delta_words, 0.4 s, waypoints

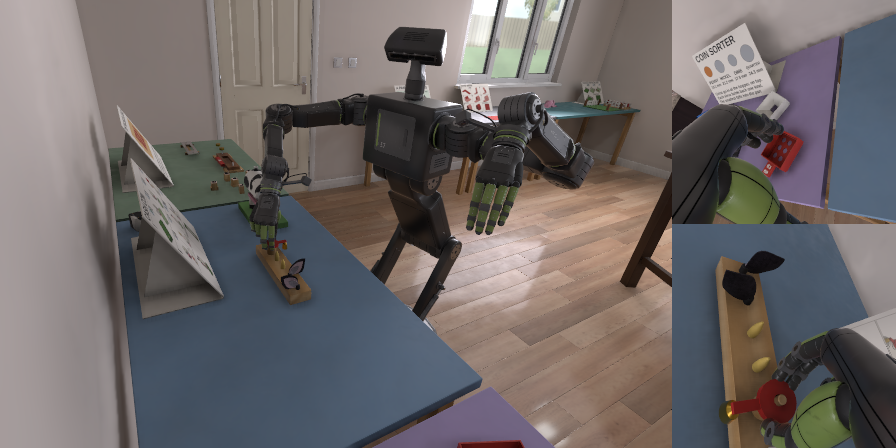R -158 583 996, 0 100 0, -11 0 -99, 33, tips 15 22 124, 24 70 125, 6 70 125, -10 40 61, -21 39 55. L 299 319 684, -4 100 -8, 47 9 88, 96, tips 15 12 123, 21 -106 124, 4 -106 125, -13 -107 122, -28 -104 102. Base. Camera 650, 3 46 89, 100 -6 0

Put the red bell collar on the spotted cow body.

R up 8 near 1 close 15t501514497i499491498m500494498r500501496l500500497 L right 0 B500500500
